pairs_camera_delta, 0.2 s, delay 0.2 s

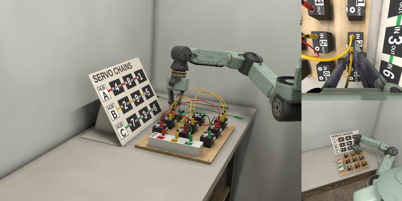R 102 44 1602, -11 98 14, -91 -16 38, 9. Base. Camera 604, 3 -95 -30

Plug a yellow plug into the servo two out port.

position x=+0 y=+12 z=+5 rotation rx=+0.4 ry=+0.1 rz=-0.1 grip=-5 | base forward=+0 left=+0 turn_left=+0.0
